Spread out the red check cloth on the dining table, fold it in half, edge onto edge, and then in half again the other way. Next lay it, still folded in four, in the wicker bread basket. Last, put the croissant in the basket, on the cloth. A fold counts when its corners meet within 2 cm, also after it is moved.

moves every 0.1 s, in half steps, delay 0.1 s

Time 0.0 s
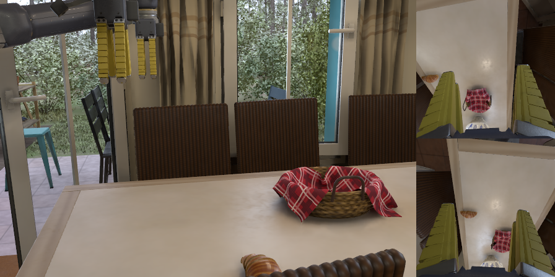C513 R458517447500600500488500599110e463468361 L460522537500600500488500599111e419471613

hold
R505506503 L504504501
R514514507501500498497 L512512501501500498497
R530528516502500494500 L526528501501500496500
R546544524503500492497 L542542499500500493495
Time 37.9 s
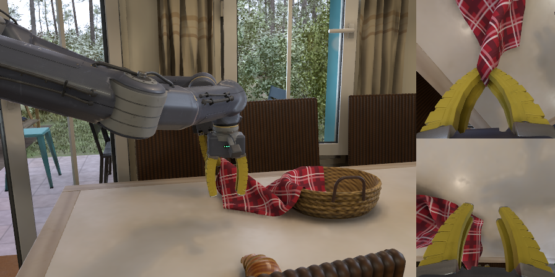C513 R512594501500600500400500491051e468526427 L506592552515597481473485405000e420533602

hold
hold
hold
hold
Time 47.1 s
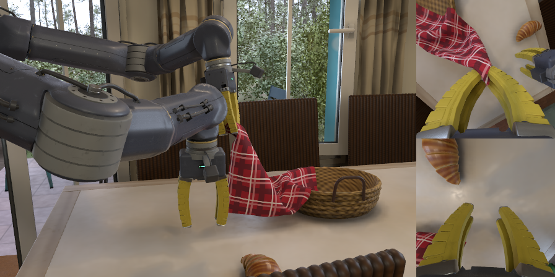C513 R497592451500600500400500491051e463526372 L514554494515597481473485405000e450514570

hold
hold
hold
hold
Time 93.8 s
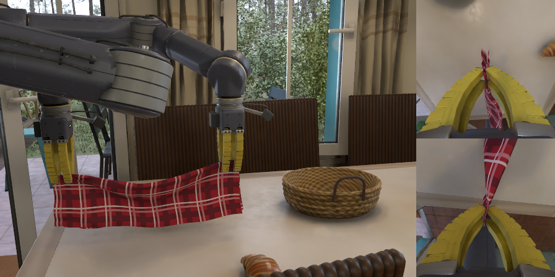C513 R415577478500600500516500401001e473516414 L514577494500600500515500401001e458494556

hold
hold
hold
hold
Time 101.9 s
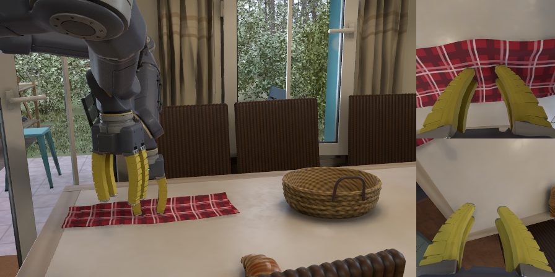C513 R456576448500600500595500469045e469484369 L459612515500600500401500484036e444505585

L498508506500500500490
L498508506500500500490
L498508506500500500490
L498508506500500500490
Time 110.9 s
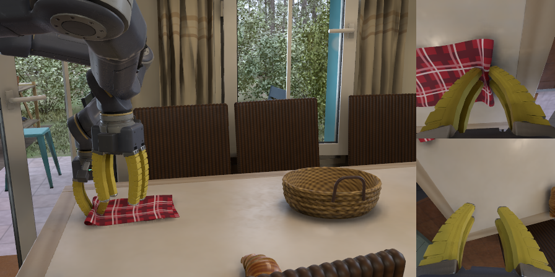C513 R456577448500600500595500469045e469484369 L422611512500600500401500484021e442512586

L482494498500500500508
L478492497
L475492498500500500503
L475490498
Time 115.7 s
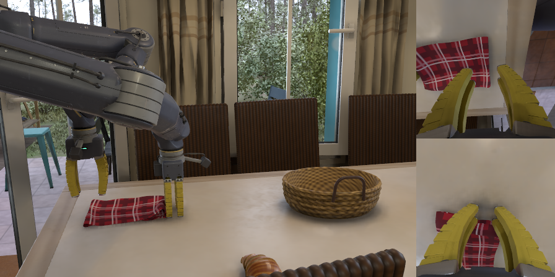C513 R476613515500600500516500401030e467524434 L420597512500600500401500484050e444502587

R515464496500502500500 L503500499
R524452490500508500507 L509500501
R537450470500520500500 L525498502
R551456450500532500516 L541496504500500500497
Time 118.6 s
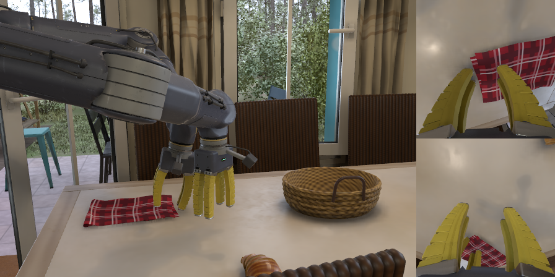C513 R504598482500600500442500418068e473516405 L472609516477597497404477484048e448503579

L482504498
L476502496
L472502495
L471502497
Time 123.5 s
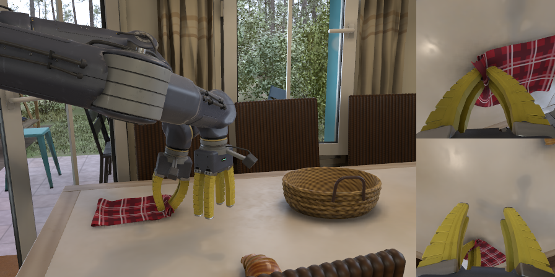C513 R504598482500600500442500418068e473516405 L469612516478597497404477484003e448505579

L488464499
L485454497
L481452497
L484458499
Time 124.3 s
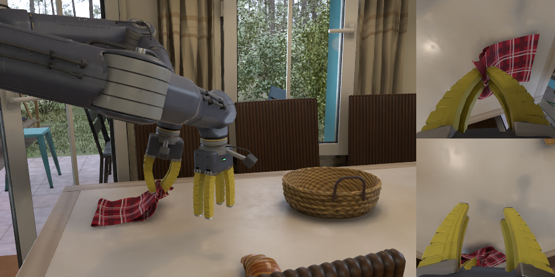C513 R504598482500600500442500418068e473516405 L465598516478597497404478484003e446495584

hold
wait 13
L507514500502500501500
L513528502501500503500
L518546502499500504500
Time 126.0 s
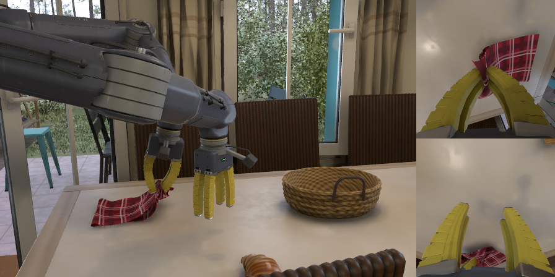C513 R504598482500600500442500418068e473516405 L465600516477597497404477484003e447497582

L522552503499500504500
L518546502
L513530502500500500513
L503514502500500493500
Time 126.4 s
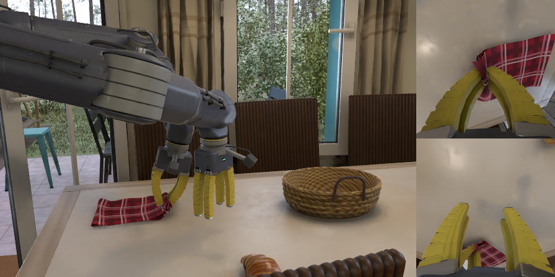C513 R504598482500600500442500418068e473516405 L469609516474597497405474484003e448503579

L504506501502500487525
L504500501503500481500e497484508
L504500501503500473500
L506498502503500473500
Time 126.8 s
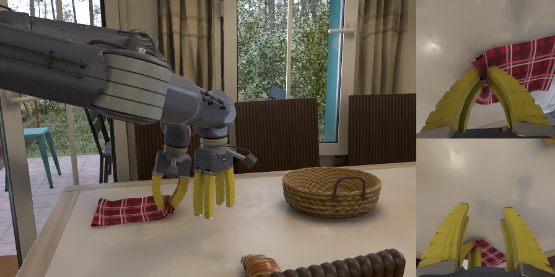C513 R504598482500600500442500418068e473516405 L470611516482598498403482484011e448503580

L507500500502500475500
L507500500502500482500
L503500499501500491500
hold
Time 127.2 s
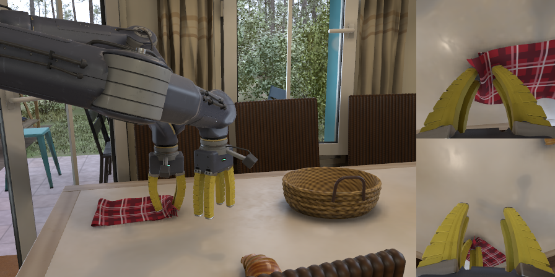C513 R504598482500600500442500418068e473516405 L471610516499600500401499484027e447501582

hold
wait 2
L502496501500500500492
L503490502500500500484
L504490501
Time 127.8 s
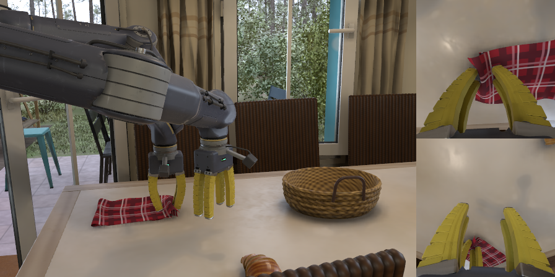C513 R504598482500600500442500418068e473516405 L472610516500600500401500483027e447501582

L503494499500500500480
L503500499
L502500501500500500480
L502502501
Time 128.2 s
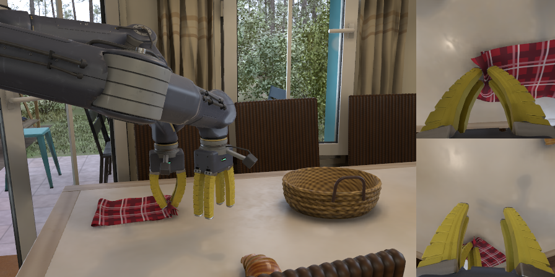C513 R504598482500600500442500418068e473516405 L472609516500600500401500483003e447500582

hold
hold
hold
hold
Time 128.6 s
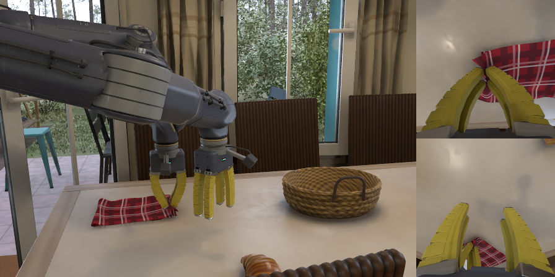C513 R504598482500600500442500418068e473516405 L472609516500600500401500483002e447500582

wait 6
L496494499
L493486500499500504500
L487474498499500509500
L482466498498500511500
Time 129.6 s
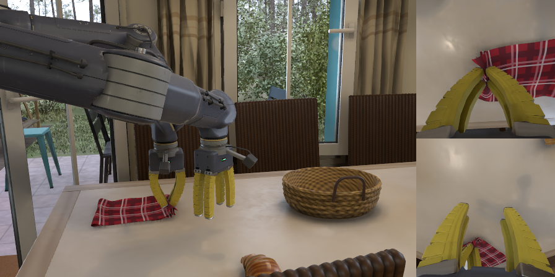C513 R504598482500600500442500418068e473516405 L471607516498600500401498484002e447498583

L478458497498500513500
L476456496498500513500
L479462495499500512500
L485472497499500509500
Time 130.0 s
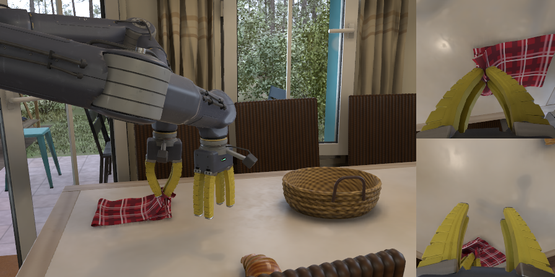C513 R504598482500600500442500418068e473516405 L467599516490599499402490484002e446493584

L493486500
hold
hold
hold
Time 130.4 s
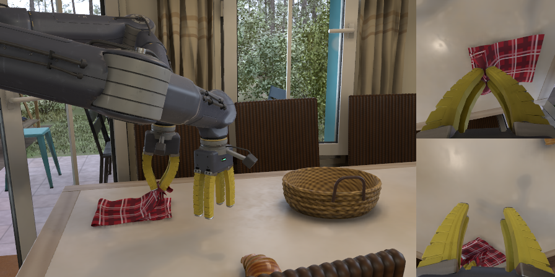C513 R504598482500600500442500418068e473516405 L465596516487599498402487484002e446492585

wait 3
L489488498
L479472495
L462446491
L447428489
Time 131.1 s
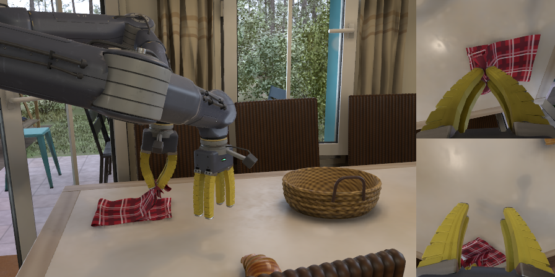C513 R504598482500600500442500418068e473516405 L463592515487599498402487484002e445488586

L434418487501500503500
L428416485499500504500e488442511
L420424482500500507500
L411436481498500511500
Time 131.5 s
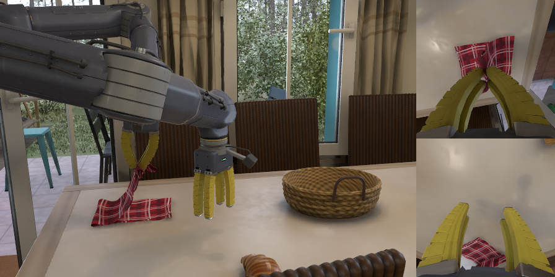C513 R504598482500600500442500418068e473516405 L449576512486599498402486484002e442477589

L401450482498500513500
L397460481499500516500
L394480479499500519500
L396500478498500521500
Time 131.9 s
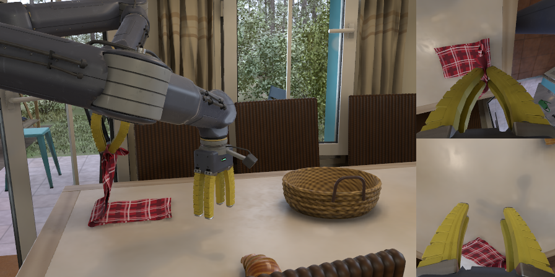C513 R504598482500600500442500418068e473516405 L432567509479598497404479484002e441475590

L402522480497500519500
L416534482496500517500e516554484
L436544488498500513500
L460544492498500511500
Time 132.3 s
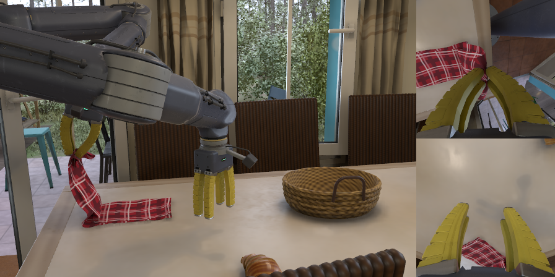C513 R504598482500600500442500418068e473516405 L412570506468595496407467484002e444483588

L488538497
L512532503500500500500
L539526507502500494500
L558520510501500488500
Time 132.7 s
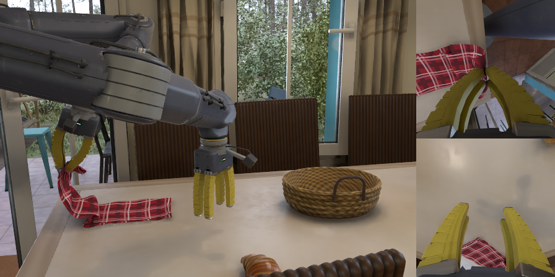C513 R504598482500600500442500418068e473516405 L408578505464593496408463485002e445491586

L576520515501500484500
L585524516503500481500
L587530518503500481500
L587534518502500482500e502494497
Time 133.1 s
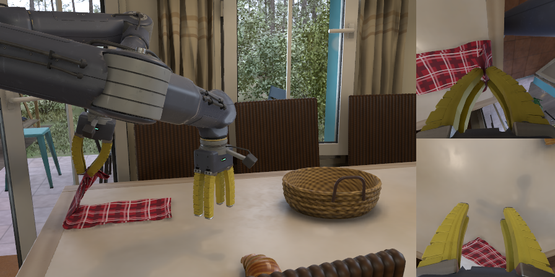C513 R504598482500600500442500418068e473516405 L424583508474597497405474484002e444489587

L584538518502500482500e502498497
L581540516502500482500e504506493
L573546513501500484500
L569550513503500485500
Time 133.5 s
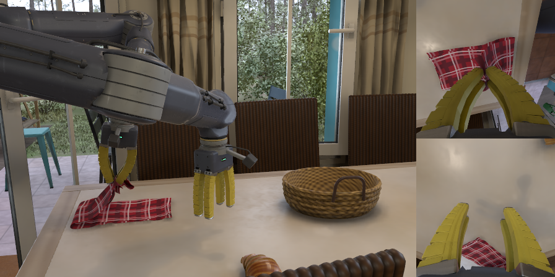C513 R504598482500600500442500418068e473516405 L439590511484599498403484484002e445489587

L564552512502500487500
L560548511502500487500
L551544510502500487500
L543538507501500488500
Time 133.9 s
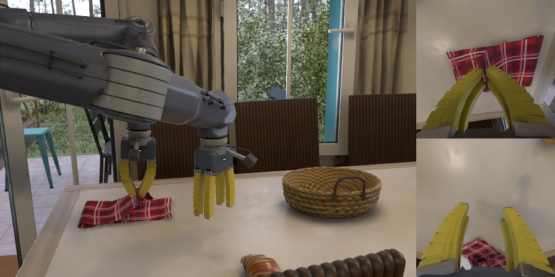C513 R504598482500600500442500418068e473516405 L453600513493600499402493484002e446494585

L532528507501500491500
L520518506500500493500
hold
L503502499
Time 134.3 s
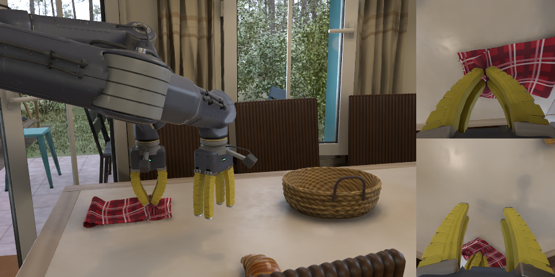C513 R504598482500600500442500418068e473516405 L460606515499600500401499484002e446498584

hold
hold
hold
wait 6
L506500502503500492500
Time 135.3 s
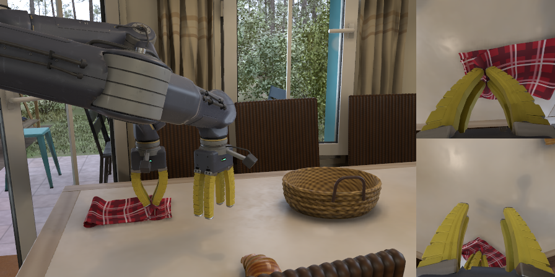C513 R504598482500600500442500418068e473516405 L460607514500600500401500484002e446498584

L514500505503500485500
L517498504503500481500
L517498504502500482514
L510504499500500486500
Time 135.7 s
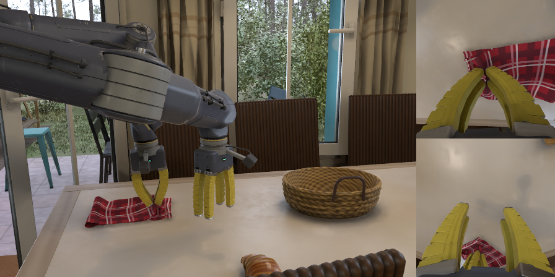C513 R504598482500600500442500418068e473516405 L462607515508600501402508484002e446498584

L504508501501500491534
L502508501501500496500
L503504499500500500540
L504500501499500504537
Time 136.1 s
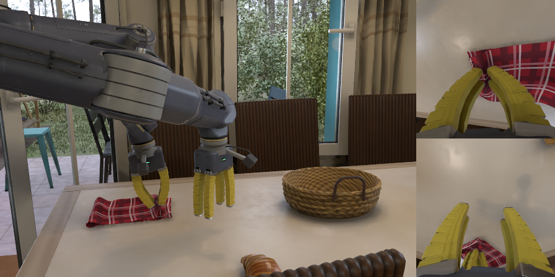C513 R504598482500600500442500418068e473516405 L464608515516599502403516484019e446500584

L506492502500500507500e505486496
L507484500498500511500e505478496
L504480501498500513500
L503480499498500511500
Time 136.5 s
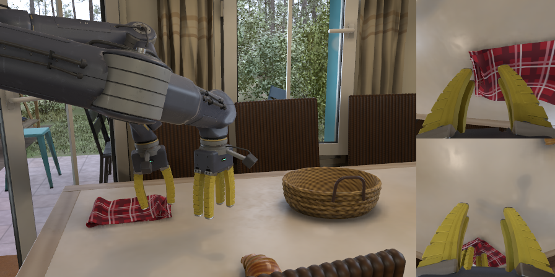C513 R504598482500600500442500418068e473516405 L465606515510600501402510484051e446496584

L500478500499500509500
L500472500500500507500
L500466500500500507500
L498470499500500507500
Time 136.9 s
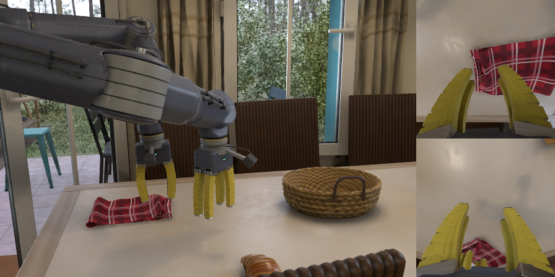C513 R504598482500600500442500418068e473516405 L465601515504600501401504484051e446492584

L497478501498500506500
L500488500
hold
hold
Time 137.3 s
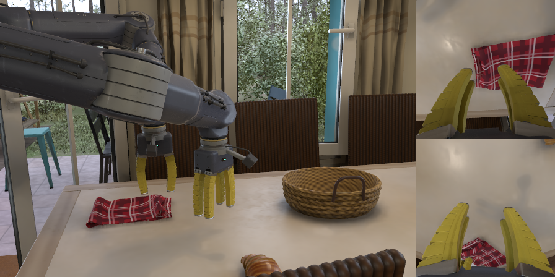C513 R504598482500600500442500418068e473516405 L465597515500600500401500484051e446490585

hold
L503504499500500500460
L506508499500500500460
L507514500500500500460
L509516501
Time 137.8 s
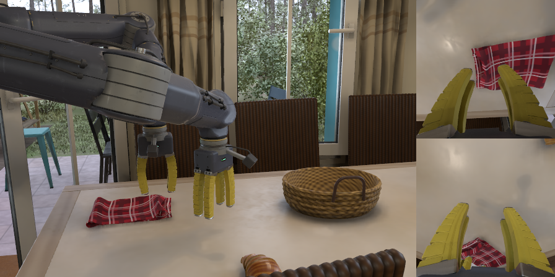C513 R504598482500600500442500418068e473516405 L466598515500600500401500484050e446491584

L509518501500500500460
L509518501500500500466
L504522501
L500526500
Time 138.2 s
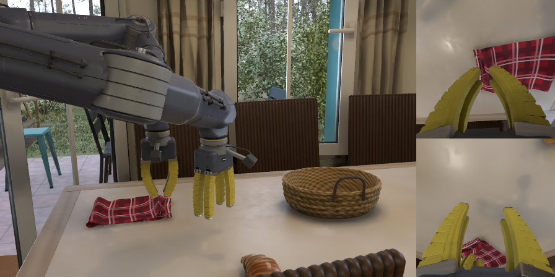C513 R504598482500600500442500418068e473516405 L467601515500600500401500484013e447493584

L497528501
L496528499
L494528498
L491528499
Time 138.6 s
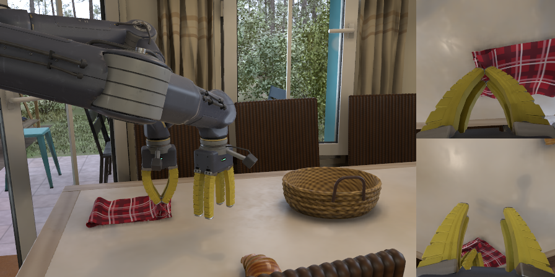C513 R504598482500600500442500418068e473516405 L467606515500600500401500484000e447497583

L493526500
L493524500
L496516499
L498510499
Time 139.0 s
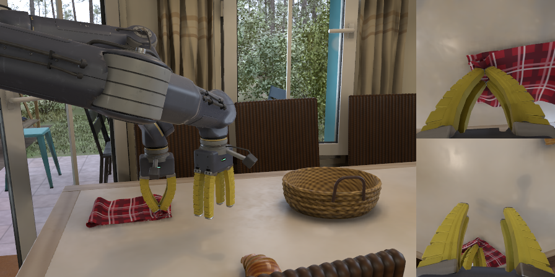C513 R504598482500600500442500418068e473516405 L466612515500600500401500484000e447501582

L502504501
L508502503
L515500503
L518500502
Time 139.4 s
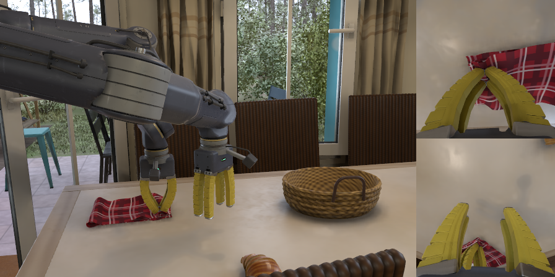C513 R504598482500600500442500418068e473516405 L466612515500600500401500484000e447502582

L519498503
L518494502500500500512
L514484500
L509476501500500500521
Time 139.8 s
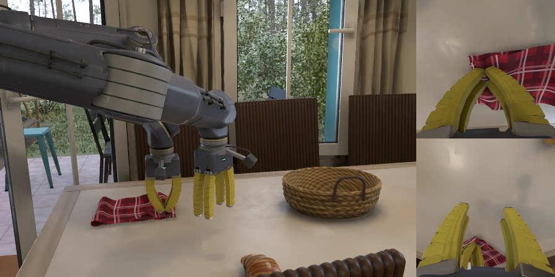C513 R504598482500600500442500418068e473516405 L470612516500600500401500484000e447501581

L502470501
L493468500500500500532
L487458498
L484450499500500500517e497458508
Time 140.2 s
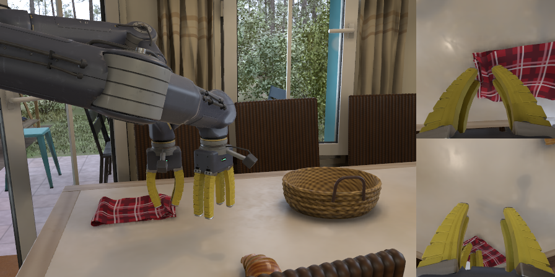C513 R504598482500600500442500418068e473516405 L470605516500600500401500484040e447495583

L484454499
L488466499
L493482500
hold
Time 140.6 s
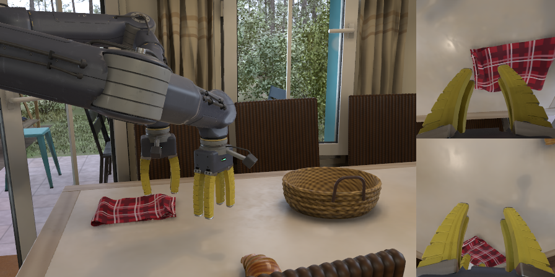C513 R504598482500600500442500418068e473516405 L467597516500600500401500484051e446489584

hold
hold
L500502514500500500460
L500506532500500500460
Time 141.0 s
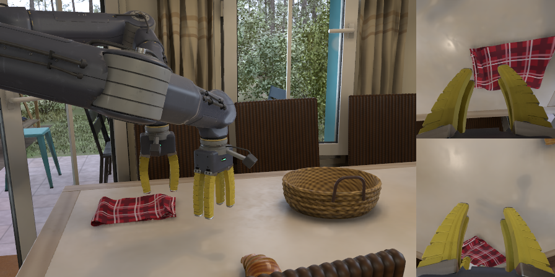C513 R504598482500600500442500418068e473516405 L467597516500600500401500484051e446489585

L501510552500500500460
L500514560
L500516553500500500460
L500520539500500500468
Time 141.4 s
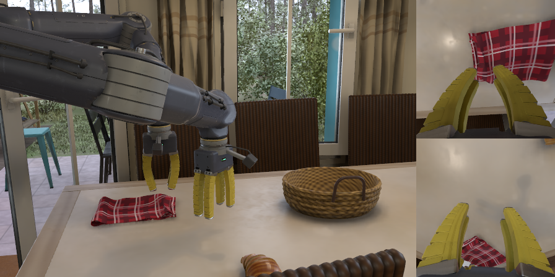C513 R504598482500600500442500418068e473516405 L467599527500600500401500484019e441490593

L502526523
L502530511
L505534503
L506536502
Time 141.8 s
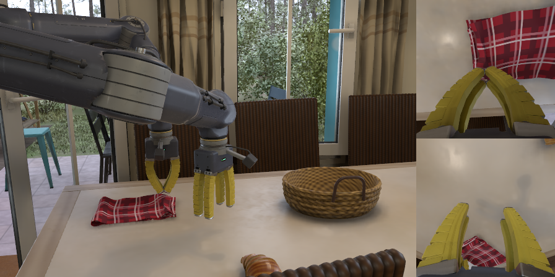C513 R504598482500600500442500418068e473516405 L468605530500600500401500484000e440494593

L507536500
R502498501 L509532501
R507494504502504497500 L506526499
R514490512505510496496 L504518501
